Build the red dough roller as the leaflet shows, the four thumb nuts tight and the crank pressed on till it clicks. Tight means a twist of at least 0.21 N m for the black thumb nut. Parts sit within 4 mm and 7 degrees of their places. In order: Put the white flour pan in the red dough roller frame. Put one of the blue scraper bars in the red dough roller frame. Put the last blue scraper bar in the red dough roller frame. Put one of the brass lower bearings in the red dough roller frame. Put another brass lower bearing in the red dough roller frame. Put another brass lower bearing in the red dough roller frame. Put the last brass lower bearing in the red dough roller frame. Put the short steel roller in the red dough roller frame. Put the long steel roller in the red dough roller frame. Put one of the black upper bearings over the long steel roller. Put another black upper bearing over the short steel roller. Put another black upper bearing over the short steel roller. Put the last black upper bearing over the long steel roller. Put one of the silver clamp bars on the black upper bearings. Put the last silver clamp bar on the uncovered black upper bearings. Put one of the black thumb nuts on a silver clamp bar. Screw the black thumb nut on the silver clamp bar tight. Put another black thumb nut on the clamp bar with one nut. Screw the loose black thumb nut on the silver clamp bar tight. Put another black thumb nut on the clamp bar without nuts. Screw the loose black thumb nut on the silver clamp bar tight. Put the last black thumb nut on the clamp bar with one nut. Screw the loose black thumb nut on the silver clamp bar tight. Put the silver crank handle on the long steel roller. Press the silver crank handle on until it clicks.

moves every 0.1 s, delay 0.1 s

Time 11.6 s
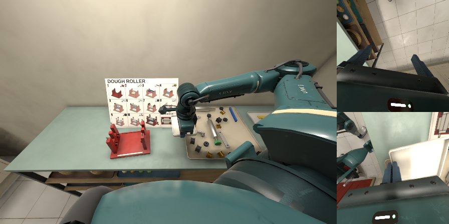C544 R514606323499600500492500600003e590539326 L378582225501600500452500412110e389540153 E469543

R441486495501498501500e436492524
R440486496501498500500e436491518
R439487495500498500500
R439488494500498501500
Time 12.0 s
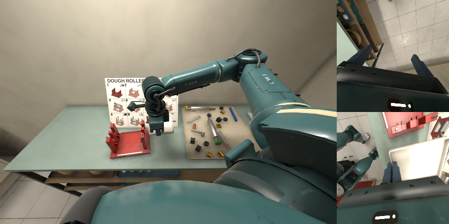C544 R491600321500600501489499599003e562535338 L378581225500600500452500412110e389540153 E469543

R440489495500498501500
R441490497500498501500
R446496496500498501500
R454502495501498501500
